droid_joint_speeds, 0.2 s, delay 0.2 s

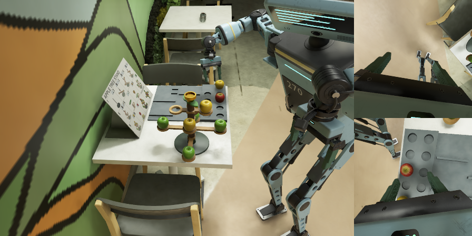R joints 111 116 -104 109 -69 75 -94, 238 -540 885, 5 41 -91, 99 -15 -2, 72. L joints 4 132 33 102 129 -88 31, 435 350 1176, 0 0 -100, 0 -100 0, 110. Torso joints 431. Base. Camera 963 743 1749, -28 -74 -61, -92 39 -5

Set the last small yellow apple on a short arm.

[0.17, 0.10, -0.47, -0.53, -0.15, 0.02, -0.87, 0.34, -0.09, 0.00, -0.02, 0.02, -0.02, 0.07, 0.01, 0.00, 0.022, 0.000, 0.000, 0.00]
